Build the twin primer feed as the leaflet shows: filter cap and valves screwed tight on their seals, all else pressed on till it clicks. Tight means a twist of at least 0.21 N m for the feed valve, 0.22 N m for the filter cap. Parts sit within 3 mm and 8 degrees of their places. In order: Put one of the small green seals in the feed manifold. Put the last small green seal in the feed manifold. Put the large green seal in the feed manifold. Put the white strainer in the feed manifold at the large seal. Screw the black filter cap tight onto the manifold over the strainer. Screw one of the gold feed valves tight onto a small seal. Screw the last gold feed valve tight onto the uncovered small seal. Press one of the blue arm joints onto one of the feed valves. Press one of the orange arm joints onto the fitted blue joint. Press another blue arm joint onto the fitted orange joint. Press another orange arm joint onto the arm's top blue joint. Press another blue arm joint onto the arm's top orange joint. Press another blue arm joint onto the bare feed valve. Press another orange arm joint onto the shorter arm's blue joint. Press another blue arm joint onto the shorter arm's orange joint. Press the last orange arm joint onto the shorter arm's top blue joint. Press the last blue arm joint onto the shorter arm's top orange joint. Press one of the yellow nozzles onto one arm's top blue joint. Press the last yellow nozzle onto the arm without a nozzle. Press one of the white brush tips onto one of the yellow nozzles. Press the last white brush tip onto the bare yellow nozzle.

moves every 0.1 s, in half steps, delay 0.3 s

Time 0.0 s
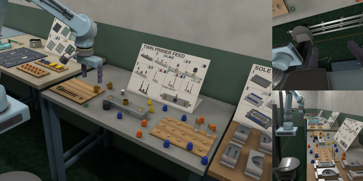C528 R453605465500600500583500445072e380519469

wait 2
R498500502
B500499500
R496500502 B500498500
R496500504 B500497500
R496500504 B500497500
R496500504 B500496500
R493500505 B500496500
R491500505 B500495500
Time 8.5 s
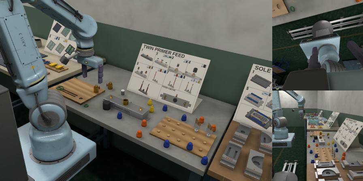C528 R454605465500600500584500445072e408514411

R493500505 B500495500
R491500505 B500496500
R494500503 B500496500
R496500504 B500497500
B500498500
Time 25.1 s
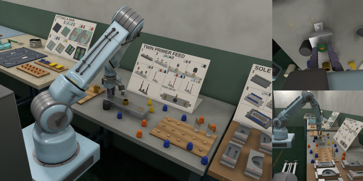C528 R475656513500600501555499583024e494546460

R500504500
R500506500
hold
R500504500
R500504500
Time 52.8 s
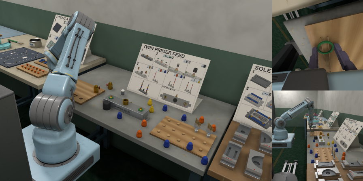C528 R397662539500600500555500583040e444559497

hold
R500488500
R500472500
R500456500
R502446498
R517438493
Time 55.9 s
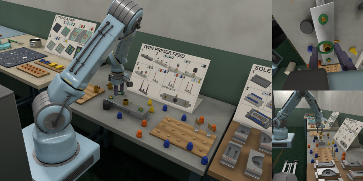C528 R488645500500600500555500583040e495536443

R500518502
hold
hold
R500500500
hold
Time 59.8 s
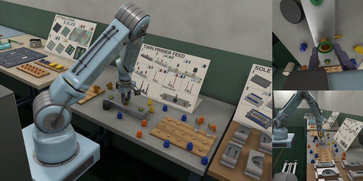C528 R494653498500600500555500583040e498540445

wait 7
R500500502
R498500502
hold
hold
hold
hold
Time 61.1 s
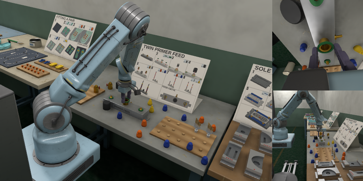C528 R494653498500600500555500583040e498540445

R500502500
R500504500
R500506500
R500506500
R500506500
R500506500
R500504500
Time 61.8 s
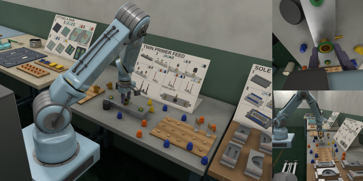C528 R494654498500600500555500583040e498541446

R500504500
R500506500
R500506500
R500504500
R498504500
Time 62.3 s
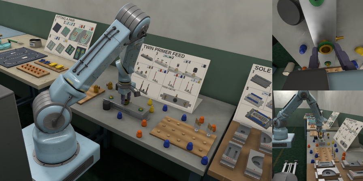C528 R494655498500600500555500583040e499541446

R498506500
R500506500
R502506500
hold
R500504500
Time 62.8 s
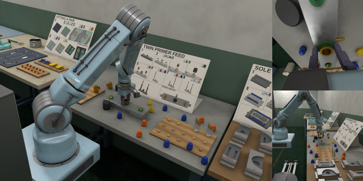C528 R494657498500600500555500583040e499542447

R500506500
R500506500
R500506500
R500500500
hold
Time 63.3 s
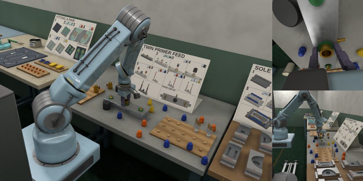C528 R494658498500600500555500583040e499543448

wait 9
R500500500500500500515
R500500500500500500510
hold
hold
hold
hold
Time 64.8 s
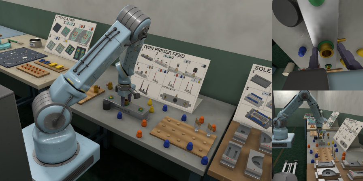C528 R494658498500600500555500583050e499543448

R498500498
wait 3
R500496500
R500490500
R500480500
R500476500
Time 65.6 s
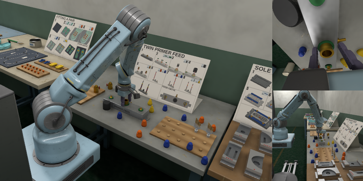C528 R494658498500600500555500583050e499543448

R500470500
R500466502
R499464506500506500500
R499466512500512500500
R498474522500522500500
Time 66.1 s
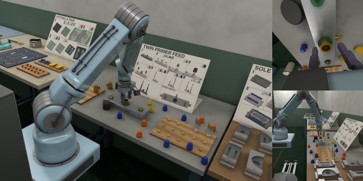C528 R494652498500600500555500583050e497540445

R497482530500530500497
R497490534500534500500
R497496536500536500500
R499500538500536500500
R499500538500536500496
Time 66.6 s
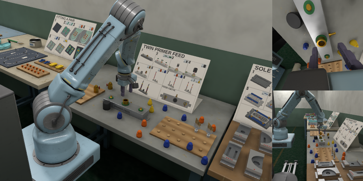C528 R493645502500600500568500574047e494536444

R497500536500534500500
R495500538500534500500
R497500538500536500500
R497500536500536500496e496512524
R497500536502536500500
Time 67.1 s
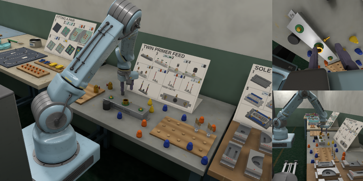C528 R492644512500600500588500547043e491538452

R495500536500534500500
R495500538500534500500
R497500538500536500495
R497498536500536500500
R497500536500534500500
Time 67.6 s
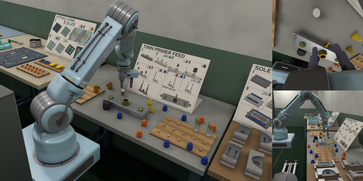C528 R491644522500600500599500515039e489541459

R497500538500534500500
R497500536500536500500
R497502536500536498500
R497506536500536498503
R497514530500534500503
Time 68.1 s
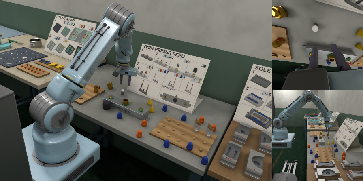C528 R490644534499600500598501478034e485545468

R498520524500532500503
R499526514500524500503
R499526506500514500503
R502520500502506500503
R502514500502502500497
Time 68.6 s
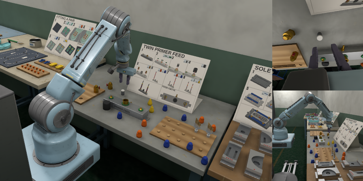C528 R489647542500600500586500449034e482550476

hold
R500502500
hold
hold
hold
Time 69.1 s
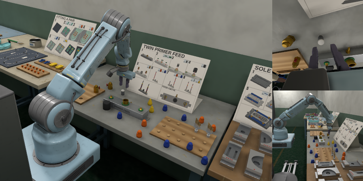C528 R489651542500600500583500444032e482551477

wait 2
R500504500
R498510500
R498516502
R500518502
R500520500
R500522500e509514507
R500522500
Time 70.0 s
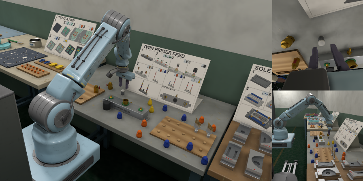C528 R489653542500600501583500445032e482552478

R500520500
R498516500
R500512500
hold
hold
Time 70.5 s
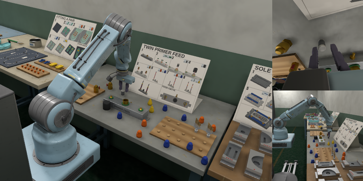C528 R489659542500600500583500445032e484556480

R500500500
hold
R500500500500500500491
hold
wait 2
R500500500500500500490
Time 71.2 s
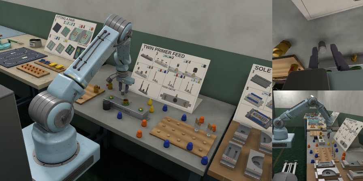C528 R489661542500600501583500445032e484556480

hold
hold
hold
hold
R500500500500500500490
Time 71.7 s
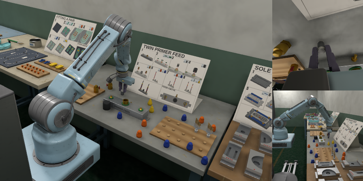C528 R489661542500600501583500445019e484556480

hold
hold
R500488500
R500474500
R500458500
R500446500
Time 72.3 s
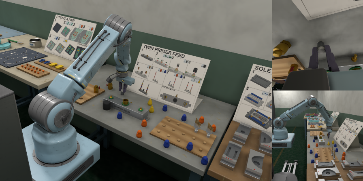C528 R489660542500600500583500445018e484556480

R500440498
R499442492
R502450478
R505458462
R509476449
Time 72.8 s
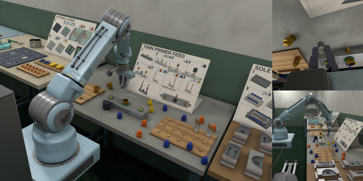C528 R489647542500600501583500445018e481548474

R509490441
R508496438
R508498438e508476459
R508498438
R510498439
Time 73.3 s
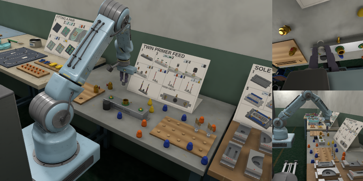C528 R491640531500600501583500445018e481540466

R508498438
R509500441
R509508445
R506514450
R503522470
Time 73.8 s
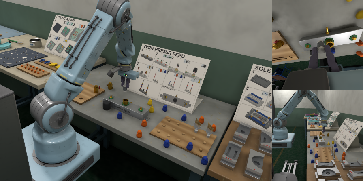C528 R493639514500600501583500445018e482533454

R501524488
R500516500498500500500
R500506500
hold
hold
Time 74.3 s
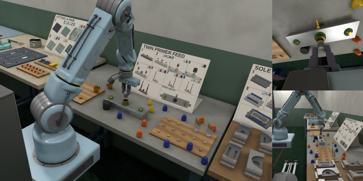C528 R494644504500600500583500445018e483532451

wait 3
R500502500
R500506500
R500508500
R498506500
R498506500
R500506500
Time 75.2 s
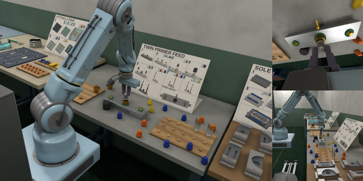C528 R494645504500600500583500445018e483532451

R500506500
R500504500
R500500500
hold
hold
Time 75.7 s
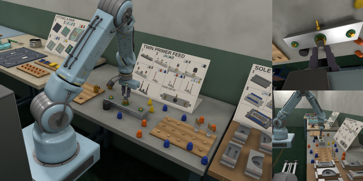C528 R494646504500600500583500445018e483533452

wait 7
R500502500
R500506500
R500508500
R500506500
R500506500
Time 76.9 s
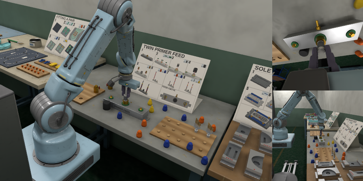C528 R494647504500600500583500445018e483533452

R500506500
R500506500
R500506500
R500506500
R500506500
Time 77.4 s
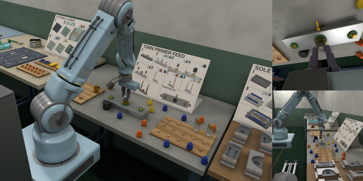C528 R494648504500600500583500445018e484534454

R500506500
R500506500
R500506500
R500506500
R500506500
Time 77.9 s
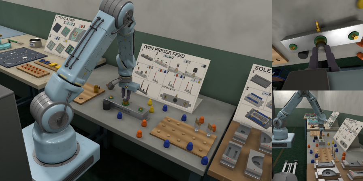C528 R494650504500600500583500445018e485535455

R500504500
R500504500
R500506500
R500508500
hold
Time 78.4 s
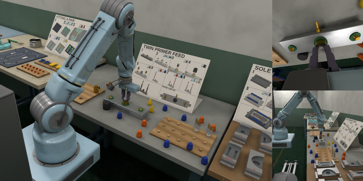C528 R494652504500600500583500445018e485536455

hold
R502506500
R500506500
R500506498
hold
R498506500
R498506502
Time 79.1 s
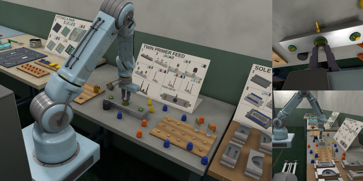C528 R494652504500600500583500445018e485536455

R500506502
R502506502
hold
R502506500
R504506500
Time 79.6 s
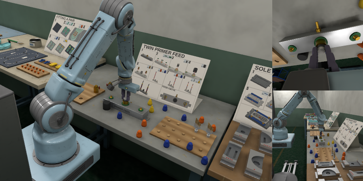C528 R494652504500600500583499445018e485536456

R504506498
R502506496
hold
R501506494
R499506494
R496506496
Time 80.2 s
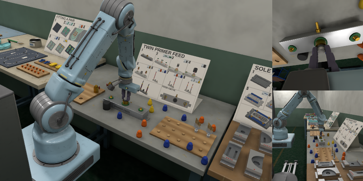C528 R495652504500600500583500445018e485536455

R494506495
R494506497
R494506497
R492506499
R492506501
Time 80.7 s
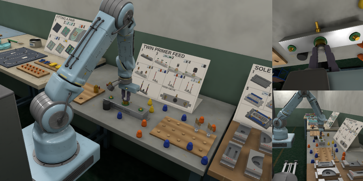C528 R494652504501600501583500445018e484535455

R492506503
hold
R494506503
hold
R495506506
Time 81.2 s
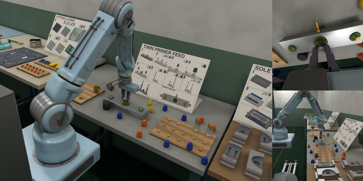C528 R494652504501600500583499445018e484535456

R497506506
hold
R500506504
R502506504
hold
R504506502
